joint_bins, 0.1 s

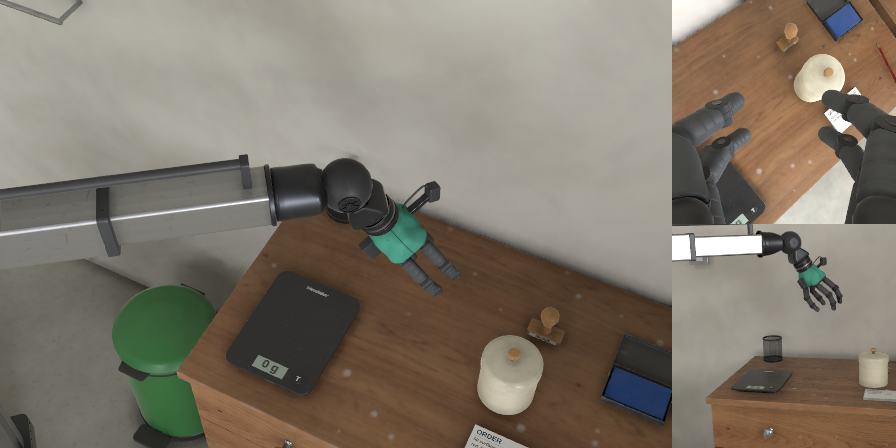R joints -81 188 188 0 -58 71, 200 976 277, 8 53 -85, 98 12 17, 65, tips 18 -41 147, 18 40 147, -18 40 147, -18 -40 147. Torso joints 955. Camera 968 603 1438, -60 17 -78, 30 95 -2

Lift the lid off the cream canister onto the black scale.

130 132 132 127 133 139 132 128 128 128 128 128 128 128 128 128 128 128 128 128
